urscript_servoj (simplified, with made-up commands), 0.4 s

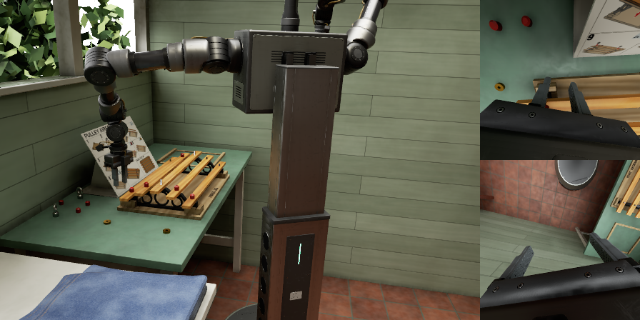R joints -21 146 38 117 -63 45 159, 429 -318 563, 0 0 -100, 0 100 0, 110. L joints 60 83 -110 97 -41 -9 -33, 279 595 76, 0 0 -100, 72 -70 0, 36. Torso joints 936. Base. Camera -1274 554 642, 92 -27 -30, -27 -96 3
right: servoj([-0.3742, 2.5547, 0.6614, 2.0413, -1.0917, 0.7806, 2.7664])
right: rq_move(0)
left: servoj([1.0488, 1.4446, -1.9129, 1.6916, -0.7229, -0.1533, -0.5811])
left: rq_move(171)
set_torso([0.936])
set_base([0.000, 0.000, 0.0000])

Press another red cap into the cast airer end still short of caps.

right: servoj([-0.3770, 2.5545, 0.6603, 2.0410, -1.0908, 0.7778, 2.7658])
left: servoj([1.0076, 1.3635, -2.0524, 1.2274, -0.5421, 0.1802, -1.0425])
set_base([0.000, 0.000, -0.0004])
